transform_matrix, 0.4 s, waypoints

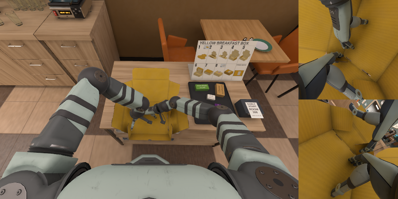R 446 5 752, 2 3 -100, 17 99 3, 81, tips 13 -11 103, 18 89 104, 3 91 105, -10 90 102. L 393 102 809, -37 37 -85, -91 4 41, 81, tips 12 31 89, 18 -110 90, 5 -116 87, -13 -110 88. Base. Head 0 60. Camera 118 -1 1553, 50 0 -87, 0 -100 0
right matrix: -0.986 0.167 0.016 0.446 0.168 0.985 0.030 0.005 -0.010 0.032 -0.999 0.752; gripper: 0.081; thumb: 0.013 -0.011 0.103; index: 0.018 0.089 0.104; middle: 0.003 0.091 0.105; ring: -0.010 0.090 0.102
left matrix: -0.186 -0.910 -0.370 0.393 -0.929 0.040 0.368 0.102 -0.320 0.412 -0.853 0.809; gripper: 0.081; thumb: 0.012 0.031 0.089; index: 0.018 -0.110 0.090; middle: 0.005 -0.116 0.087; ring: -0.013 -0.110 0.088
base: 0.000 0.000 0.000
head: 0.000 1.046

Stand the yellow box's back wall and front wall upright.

right matrix: -0.986 0.166 0.002 0.443 0.166 0.986 0.003 -0.002 -0.001 0.003 -1.000 0.739; gripper: 0.073; thumb: 0.010 0.002 0.106; middle: 0.004 0.068 0.108; ring: -0.011 0.090 0.102
left matrix: -0.182 -0.904 -0.387 0.385 -0.928 0.027 0.372 0.104 -0.326 0.427 -0.843 0.804; gripper: 0.080; middle: -0.005 -0.094 0.096; ring: -0.006 -0.111 0.087
